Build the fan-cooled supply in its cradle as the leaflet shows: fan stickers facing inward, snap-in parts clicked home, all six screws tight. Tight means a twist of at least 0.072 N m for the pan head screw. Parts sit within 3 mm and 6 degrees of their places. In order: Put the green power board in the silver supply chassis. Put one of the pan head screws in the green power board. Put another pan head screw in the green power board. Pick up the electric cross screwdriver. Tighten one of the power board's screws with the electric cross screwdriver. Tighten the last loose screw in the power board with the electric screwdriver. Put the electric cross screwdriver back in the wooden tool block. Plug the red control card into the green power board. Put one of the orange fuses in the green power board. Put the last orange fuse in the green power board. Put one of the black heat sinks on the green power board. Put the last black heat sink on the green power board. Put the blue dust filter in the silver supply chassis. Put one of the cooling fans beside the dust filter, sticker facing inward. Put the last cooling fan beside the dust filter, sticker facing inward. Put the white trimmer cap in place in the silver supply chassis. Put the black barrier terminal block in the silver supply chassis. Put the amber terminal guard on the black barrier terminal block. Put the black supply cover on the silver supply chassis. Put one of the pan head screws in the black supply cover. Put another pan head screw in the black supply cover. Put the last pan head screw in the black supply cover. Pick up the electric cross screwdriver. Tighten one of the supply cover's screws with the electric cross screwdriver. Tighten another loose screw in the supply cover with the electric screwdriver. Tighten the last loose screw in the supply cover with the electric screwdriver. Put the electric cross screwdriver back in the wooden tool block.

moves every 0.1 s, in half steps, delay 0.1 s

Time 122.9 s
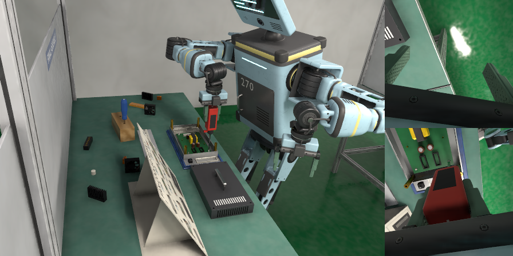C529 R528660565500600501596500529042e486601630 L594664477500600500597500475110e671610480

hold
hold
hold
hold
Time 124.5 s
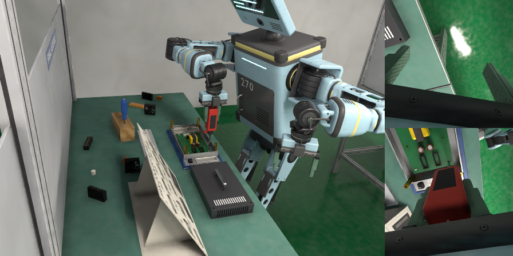C529 R528661565500600501596500529042e486602630 L594664477500600500597500475110e671610480

hold
hold
hold
R500510500
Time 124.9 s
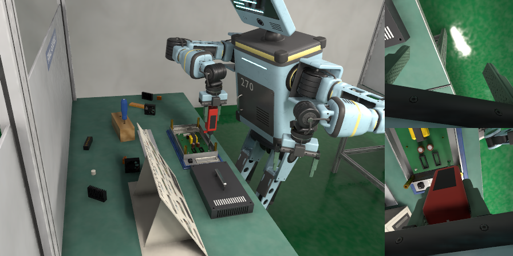C529 R528661565500600500596500529042e486602630 L594664477500600500597500475110e671610480

hold
hold
R501510498
hold
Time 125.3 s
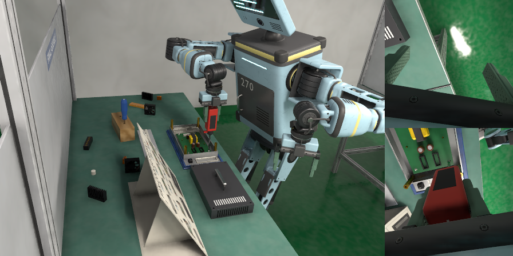C529 R528661565500600501596500529042e486602630 L594664477500600500597500475110e671610480

R500510500
R500510500
hold
hold
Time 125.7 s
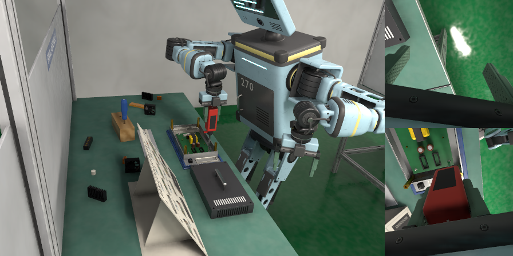C529 R528661565500600501596500529042e486602630 L594664477500600500597500475110e671610480

R500512500
hold
R500510500
hold
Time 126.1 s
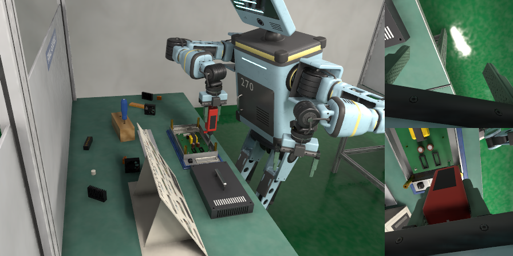C529 R528661565500600500595500530042e486602630 L594664477500600500597500475110e671610480

hold
hold
hold
hold
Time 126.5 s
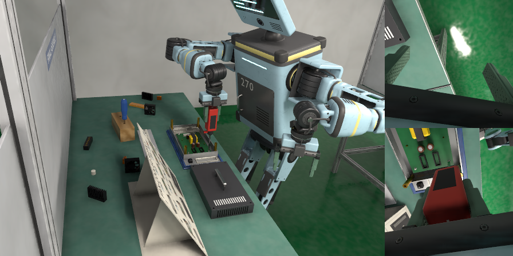C529 R528661565500600500595500531042e486602630 L594664477500600500597500475110e671610480

hold
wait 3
R501508498498500499500
R501504498498494499500
R501496498
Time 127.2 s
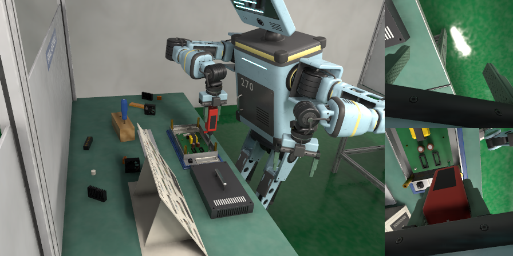C529 R528661565500600500595500533042e486602630 L594664477500600500597500475110e671610480

R500484500
R494458506
R485440515
R465442536500502500500
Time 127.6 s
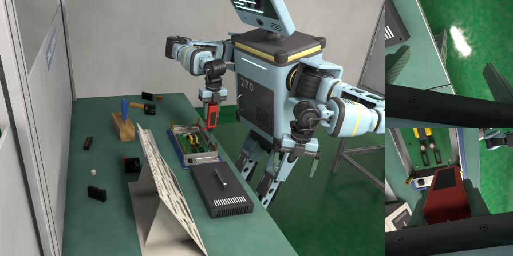C529 R527656566500600499594500533042e486600631 L593663477500600500597500475110e671610480

R444454554
R435472563500504500500
R437488564e485496583
R450500551501504498500e491500568
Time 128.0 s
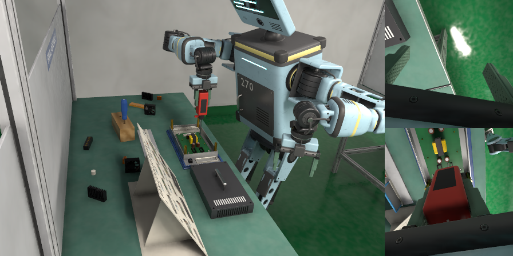C529 R514647579500600499595500531042e482596650 L593664477500600500597500475110e671610480

R461504538
R460506542502502501500
R449510552502504501500
R440516561500504500500
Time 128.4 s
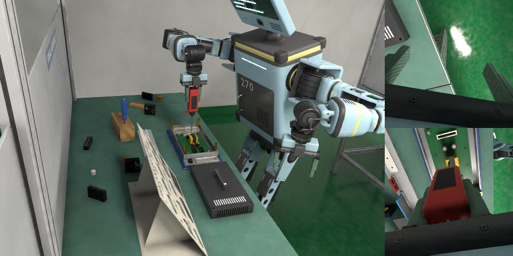C529 R506649587500600500596500529042e481597659 L594664477500600500597500475110e671610480

R437520564500504500500
R448526551500504500500
R465528536e507512542
R484518517e505504521
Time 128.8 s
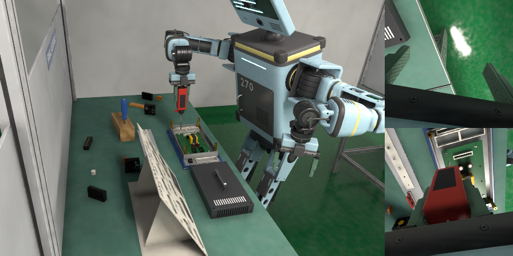C529 R494654599501600500596499526042e482602675 L593663477500600500597500475110e671610480

R494504503e502500505
Re500498500
hold
R502500501500502500500
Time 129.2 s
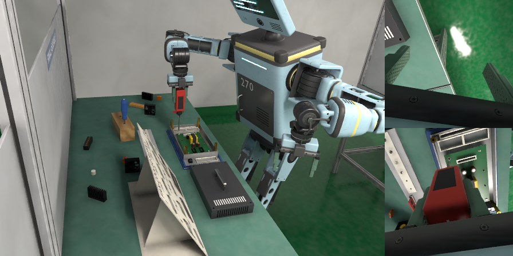C529 R492656601500600500596500526042e482602678 L594664477500600500597500475110e671610480

R502514501500504500500
R503526504500504500500
R501520503
hold
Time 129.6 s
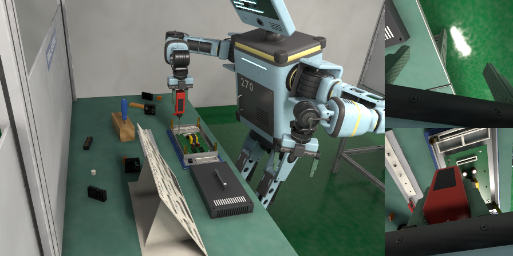C529 R493659601500600500597500524042e482604678 L593664477500600500597500475110e671610480

R500500500
hold
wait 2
R500502500
R502508501
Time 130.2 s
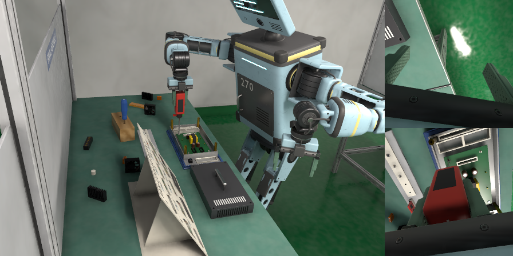C529 R493660601500600500597500524042e482605678 L593664477500600500597500475110e671610480

R500514500
R500516500
R500514500
hold
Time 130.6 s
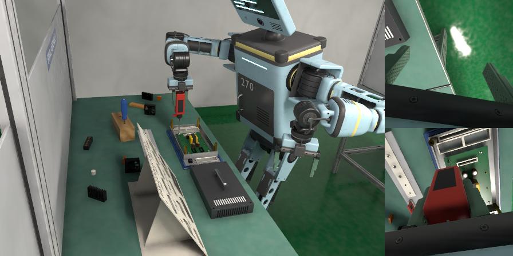C529 R493660601500600500597500524042e482605678 L594664477500600500597500475110e671610480

R500512500
R500510500
hold
hold
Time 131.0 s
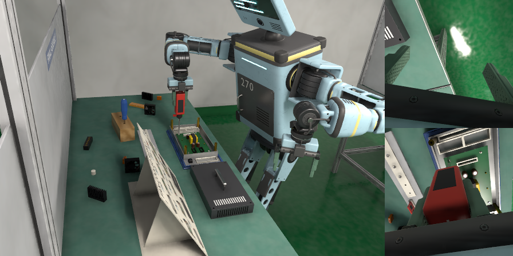C529 R493660601500600500597500524042e482605678 L594664477500600500597500475110e671610480

hold
hold
R500510500
hold
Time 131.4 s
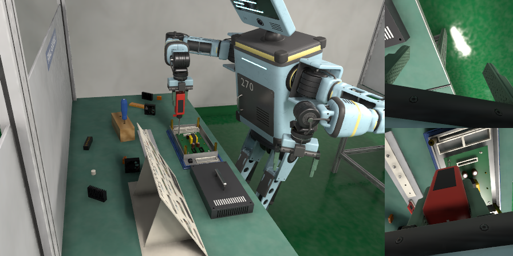C529 R493660601500600500597500524042e482605678 L594664477500600500597500475110e671610480

hold
R500510500
R500512500
hold
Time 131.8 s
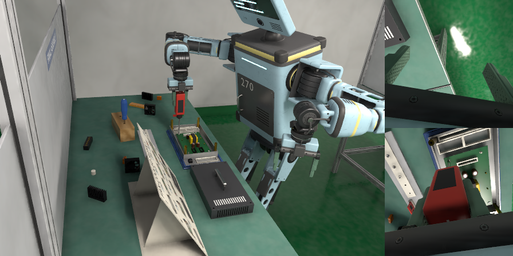C529 R493660601500600500597500524042e482605678 L594664477500600500597500475110e671610480

R500510500
hold
R500510500
hold
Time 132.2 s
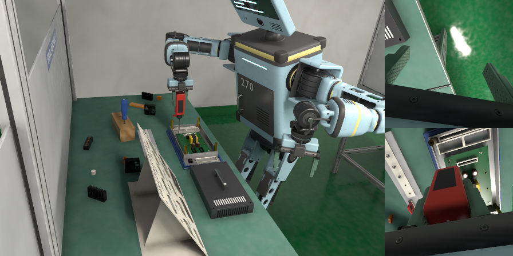C529 R493661601500600500597500524042e482605678 L594664477500600500597500475110e671610480

R500512500
hold
hold
hold
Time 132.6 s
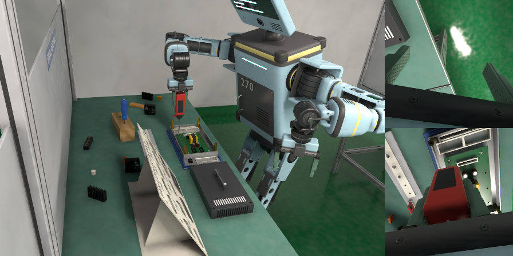C529 R493661601500600500597500524042e482605678 L594664477500600500597500475110e671610480

hold
hold
hold
hold
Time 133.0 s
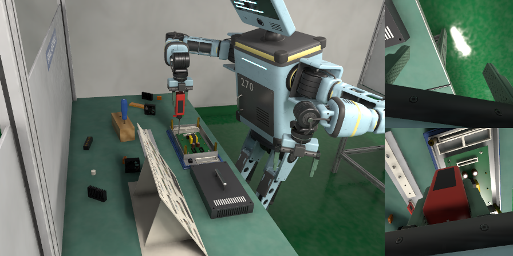C529 R493661601500600500597500524042e482605678 L594664477500600500597500475110e671610480

hold
R500512500
hold
hold
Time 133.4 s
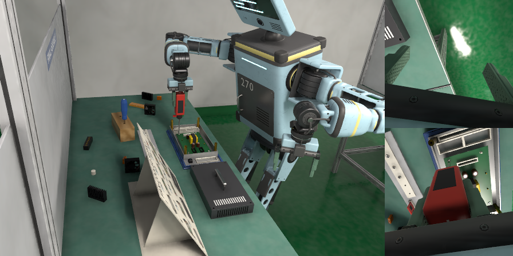C529 R493661601500600500597500524042e482605678 L594664477500600500597500475110e671610480

hold
hold
hold
hold
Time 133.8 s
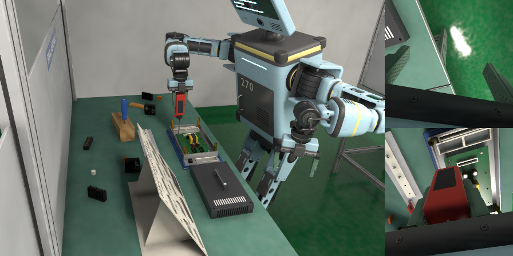C529 R493661601500600500597500524042e482605678 L594664477500600500597500475110e671610480

R500510500
hold
hold
R500512500
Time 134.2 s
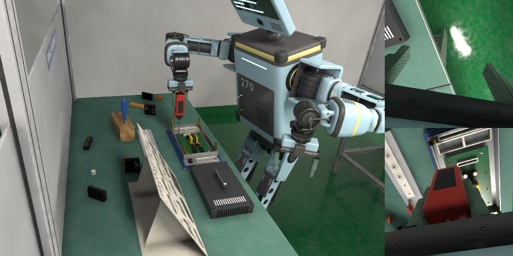C529 R493661601500600500597500525042e482605678 L594664477500600500597500475110e671610480

hold
hold
hold
R500510500
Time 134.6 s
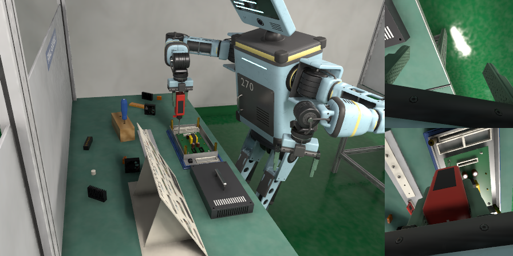C529 R493661601500600500597500525042e482605678 L594664477500600500597500475110e671610480

hold
hold
hold
R500508500499500497500
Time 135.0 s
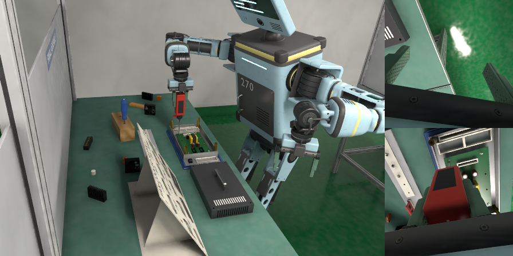C529 R493661601500600500596500526042e482605678 L594664477500600500597500475110e671610480

R500504500499496497500
R500496500498496499500
R497486501
R477468506500498500500
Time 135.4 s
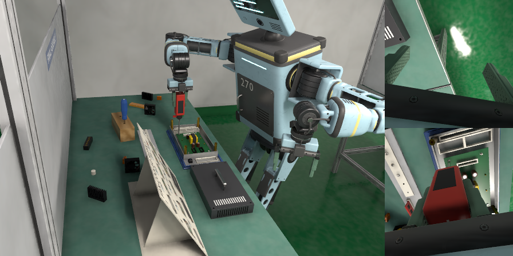C529 R493661602500600500596500529042e482605679 L593664477500600500597500475110e671610480

R448454513500496500500
R423454520
R405456524500496500500
R397460527500496500500
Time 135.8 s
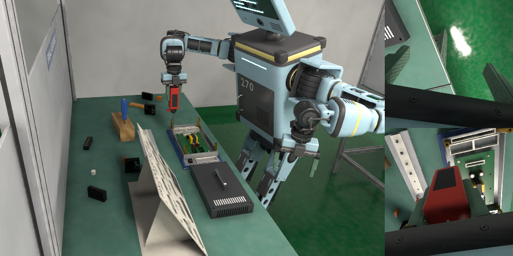C529 R480652605501600500595499531042e484602683 L594663477500600500597500475110e671610480

R397462527500496500500e503484506
R397464527502496501500e501482498
R396464526501494503500e499484488
R396466526e497486480
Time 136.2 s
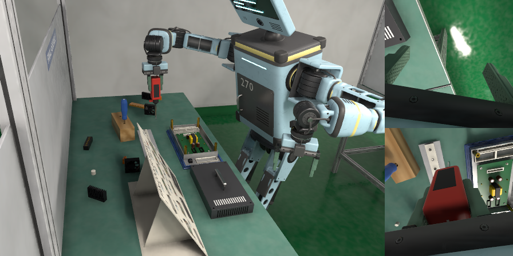C529 R458644611502600500594499534042e484599682 L594664477500600500597500475110e671610480

R395464528499496502500
R395472528502494501500
R393476527
R401498524501496503500
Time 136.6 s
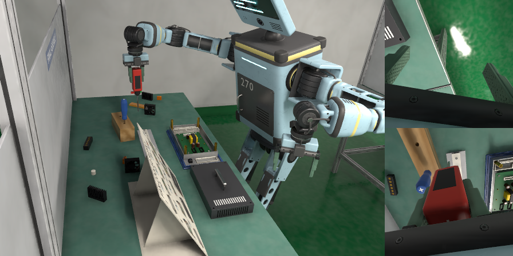C529 R435637617502600500593498537042e482597674 L593664477500600500597500475110e671610480

R408520523501496503500
R434542517
R464552508
R487540502
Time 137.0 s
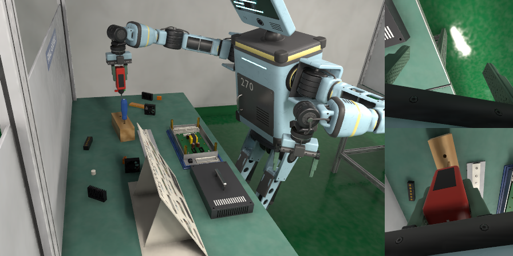C529 R419643621502600500592498539042e481600665 L593664477500600500597500475110e671610480

hold
R501500498
hold
hold
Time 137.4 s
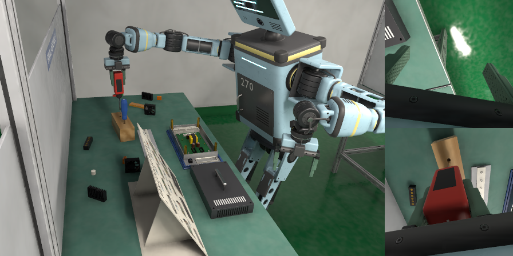C529 R418646621501600501592499539042e481601665 L594663477500600500597500475110e671610480

R500498500
R502502501
R504512502499498502500
R504520502
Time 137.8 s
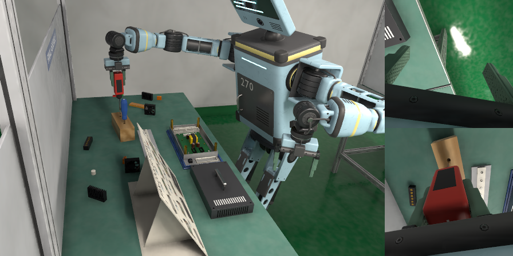C529 R418647621501600501592499539042e481601665 L593664477500600500597500475110e671610480

R502522501e500504509
R500518500498500499500
hold
hold
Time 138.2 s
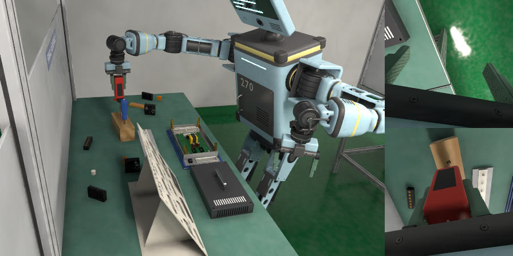C529 R418652622501600500592500540042e481603667 L593664477500600500597500475110e671610480

hold
hold
R501518498
R501536498
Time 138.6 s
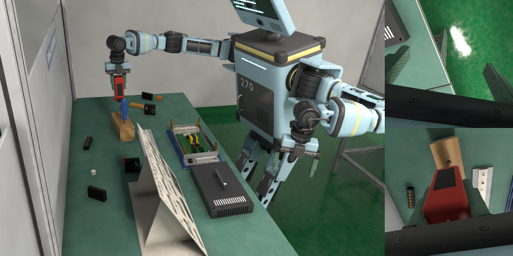C529 R418652622500600500592500540042e481603667 L593663477500600500597500475110e671610480

R502552501
R500574500
R497588501
R495550502
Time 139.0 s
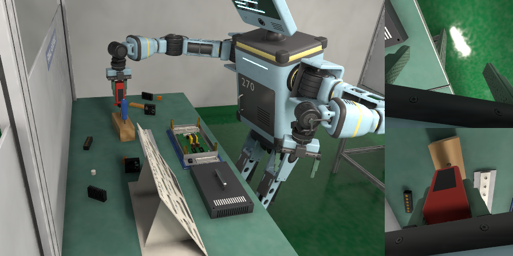C529 R418665621501600500592499540042e480609668 L593664477501600500597499475110e671610480

R500506500
hold
hold
hold
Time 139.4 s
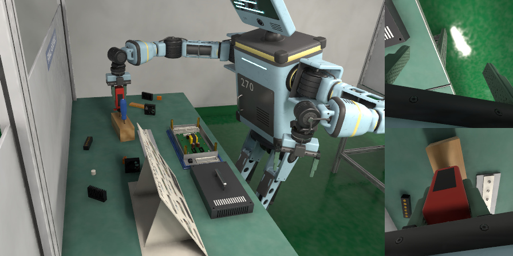C529 R418665622500600500592500540042e481609668 L594664477500600500597500475110e671610480

hold
R502498501
R502498501500500500514
hold
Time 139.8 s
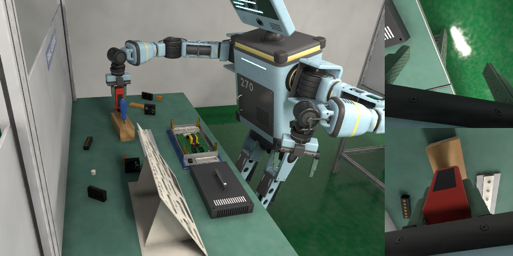C529 R418666622500600500592500540047e481609668 L594664477500600500597500475110e671610480

hold
hold
hold
hold
R500486500
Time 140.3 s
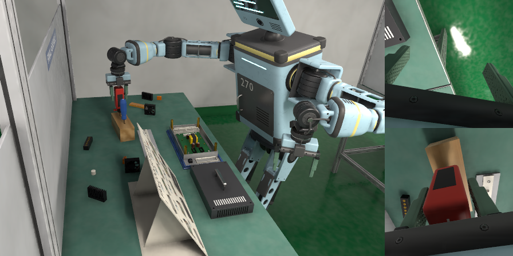C529 R418666622500600500592500540056e481609668 L594664477500600500597500475110e671610480

R500470500
R500454500
R500444500
R500434500e503464495
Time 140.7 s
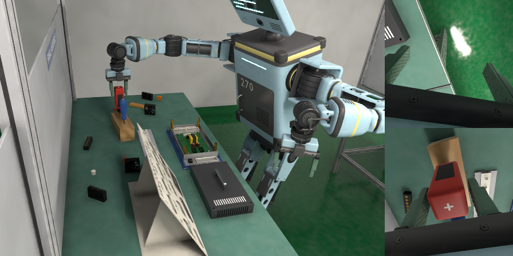C529 R418657622500600500592500540056e481606668 L593664477500600500597500475110e671610480

R504434497e503462495
R523446483500502500500
R543468466
R558480454500504500500
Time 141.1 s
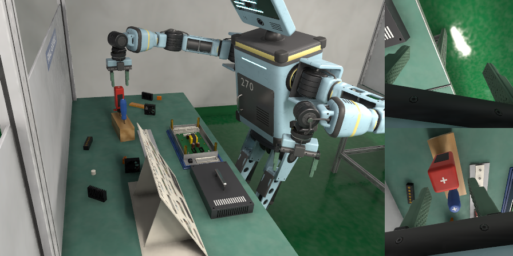C529 R423645618500600500592500539056e481600669 L594664477500600500597500475110e671610480

R566490449
R558496456501502498500
R546502465501502498500
R544510460500504500500e498498495
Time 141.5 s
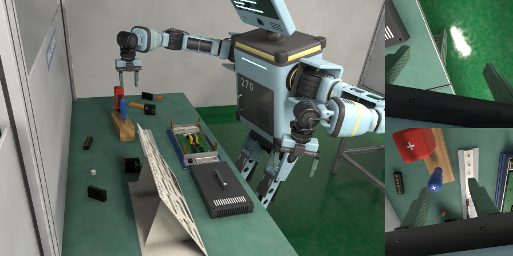C529 R435644609500600500593500537056e481600670 L594664477500600500597500475110e671610480

R551518448e498500487
R555532434498504499500e496510473
R552544428498504499500
R545556424501504498500
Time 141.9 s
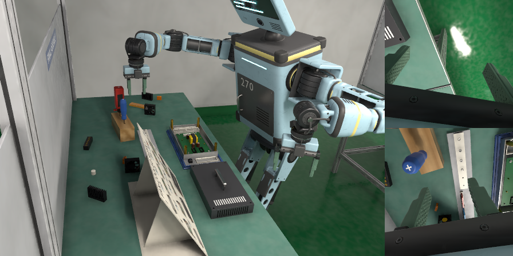C529 R446650596500600500594501534056e481602665 L594663477500600500597500475110e671610480

R540562426501504498500
R534564428500504500500
R531568428
R529572429500504500500e506530438
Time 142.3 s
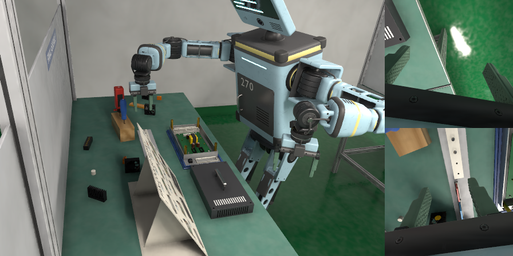C529 R454665580500600500595500532056e481609652 L594664477500600500597500475110e671610480

R524572429e510530435
R522572430498504499500e513534432
R520570433
R516560445499502502500
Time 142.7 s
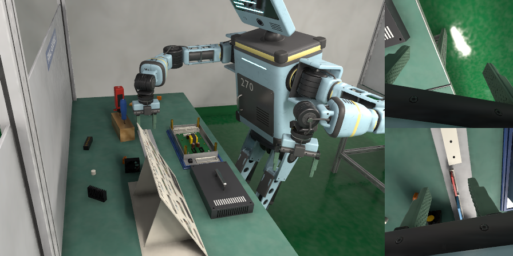C529 R459680565501600500596499529056e484616637 L594664477500600500597500475110e671610480

R512546461
R507524479
hold
hold
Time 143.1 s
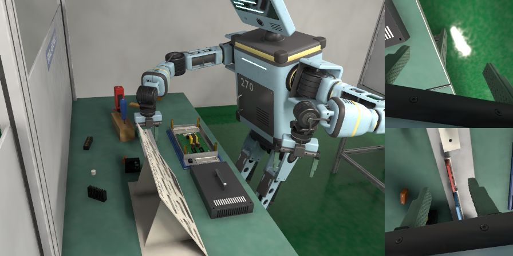C529 R461686559500600500596500529056e486619631 L594664477500600500597500475110e671610480

hold
R502514501500500504466
R505530503501500507500
R504542505500500504500
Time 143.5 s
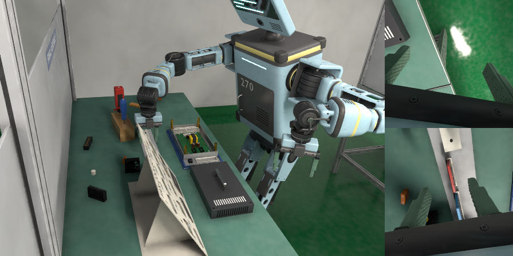C529 R461688559498600500596502529056e486620632 L594664477500600500597500475110e671610480

R503544504500500504500
R501540503
R503530499
R500516500
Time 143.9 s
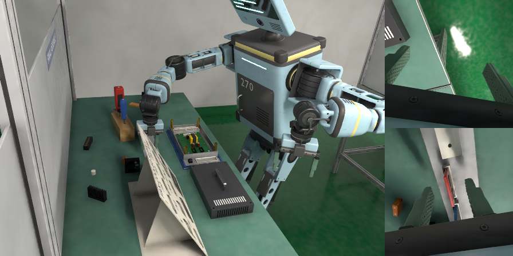C529 R462698560495600500596504529033e487625632 L593664477500600500597500475110e671610480

hold
R500500500
hold
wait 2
R500500500500500500478
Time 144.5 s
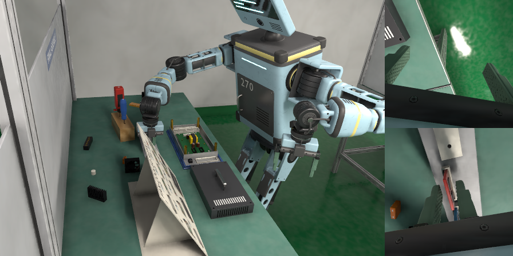C529 R462698560495600500596504529022e487626632 L594664477500600500597500475110e671610480

hold
hold
hold
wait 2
R500484500
